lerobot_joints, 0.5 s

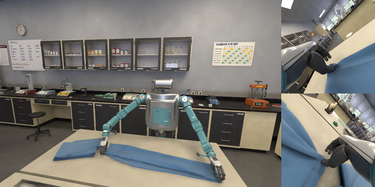R joints 36 47 -24 61 59 -45 -10, 571 -490 34, 5 0 -100, 100 1 5, 30, tips 15 24 124, 21 69 125, 4 69 125. L joints 36 26 -18 55 -8 -22 44, 672 428 33, 45 14 -88, -84 -26 -47, 30, tips 15 -24 124, 21 -69 125, 4 -69 125. Torso joints 342. Base. Camera 1572 31 778, -97 -19 -18, -19 98 1
{"right_j1.pos": 36.2, "right_j2.pos": 47.1, "right_j3.pos": -24.0, "right_j4.pos": 61.1, "right_j5.pos": 58.6, "right_j6.pos": -44.9, "right_j7.pos": -10.3, "right_grip.pos": 31, "right_thumb_x.pos": 15.1, "right_thumb_y.pos": 24.4, "right_thumb_z.pos": 124.3, "right_index_x.pos": 21.2, "right_index_y.pos": 69.3, "right_index_z.pos": 125.3, "right_middle_x.pos": 4.3, "right_middle_y.pos": 69.1, "right_middle_z.pos": 125.3, "left_j1.pos": 36.5, "left_j2.pos": 26.0, "left_j3.pos": -17.7, "left_j4.pos": 54.9, "left_j5.pos": -8.0, "left_j6.pos": -22.4, "left_j7.pos": 43.7, "left_grip.pos": 31, "left_thumb_x.pos": 15.0, "left_thumb_y.pos": -24.3, "left_thumb_z.pos": 124.4, "left_index_x.pos": 21.1, "left_index_y.pos": -69.0, "left_index_z.pos": 125.4, "left_middle_x.pos": 4.4, "left_middle_y.pos": -68.8, "left_middle_z.pos": 125.3, "t1.pos": 341.8, "forward.pos": 0.0, "left.pos": 0.0, "turn_left.pos": 0.0}

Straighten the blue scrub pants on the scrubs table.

{"right_j1.pos": 34.8, "right_j2.pos": 46.3, "right_j3.pos": -22.4, "right_j4.pos": 61.4, "right_j5.pos": 59.1, "right_j6.pos": -39.1, "right_j7.pos": -11.8, "right_grip.pos": 31, "right_thumb_x.pos": 14.9, "right_thumb_y.pos": 23.7, "right_thumb_z.pos": 124.0, "right_index_x.pos": 21.1, "right_index_y.pos": 69.6, "right_index_z.pos": 125.5, "right_middle_x.pos": 4.2, "right_middle_y.pos": 69.6, "right_middle_z.pos": 124.8, "left_j1.pos": 37.4, "left_j2.pos": 23.6, "left_j3.pos": -14.0, "left_j4.pos": 51.7, "left_j5.pos": -14.8, "left_j6.pos": -17.9, "left_j7.pos": 45.5, "left_grip.pos": 31, "left_thumb_x.pos": 15.0, "left_thumb_y.pos": -24.3, "left_thumb_z.pos": 124.3, "left_index_x.pos": 21.3, "left_index_y.pos": -69.7, "left_index_z.pos": 125.3, "left_middle_x.pos": 4.4, "left_middle_y.pos": -69.3, "left_middle_z.pos": 125.2, "t1.pos": 341.8, "forward.pos": -0.1, "left.pos": -0.2, "turn_left.pos": 0.0}
